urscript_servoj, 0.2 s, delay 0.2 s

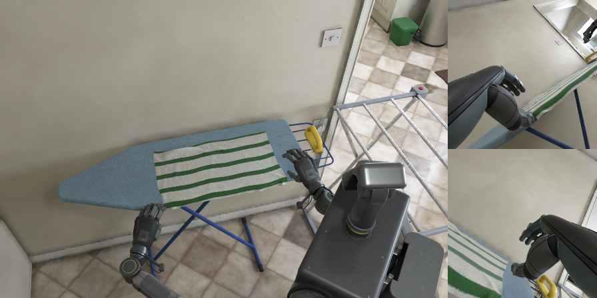R joints -33 13 138 -61 -37 69, 392 -468 998, 70 -47 -54, 45 -30 84, 58, tips 18 17 148, 25 93 149, 4 93 149, -15 94 145, -32 96 130. L joints 35 4 56 101 -67 -93, 725 -10 937, 24 -81 -54, -15 52 -84, 58, tips 17 -18 148, 25 -93 149, 5 -93 149, -15 -94 145, -33 -96 130. Torso joints 809. Camera 75 652 2313, 33 -59 -74, -87 -50 1
servoj([-0.5725, 0.2256, 2.4162, -1.0725, -0.6396, 1.2055]) # right
rq_move(125) # right
set_thumb([0.018, 0.017, 0.148]) # right
set_index([0.025, 0.093, 0.149]) # right
set_middle([0.004, 0.093, 0.149]) # right
set_ring([-0.015, 0.094, 0.145]) # right
set_little([-0.032, 0.096, 0.130]) # right
servoj([0.6102, 0.0717, 0.9822, 1.7709, -1.1607, -1.6176]) # left
rq_move(126) # left
set_thumb([0.017, -0.018, 0.148]) # left
set_index([0.025, -0.093, 0.149]) # left
set_middle([0.005, -0.093, 0.149]) # left
set_ring([-0.015, -0.094, 0.145]) # left
set_little([-0.033, -0.096, 0.130]) # left
set_torso([0.809])

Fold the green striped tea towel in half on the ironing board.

servoj([-0.6930, 0.0865, 2.2414, -1.7348, -0.4252, 1.8364]) # right
rq_move(124) # right
set_index([0.025, 0.094, 0.149]) # right
set_middle([0.005, 0.093, 0.149]) # right
servoj([0.6360, 0.0244, 0.7800, 1.9281, -1.1425, -1.8633]) # left
set_thumb([0.018, -0.018, 0.148]) # left
set_ring([-0.015, -0.093, 0.145]) # left
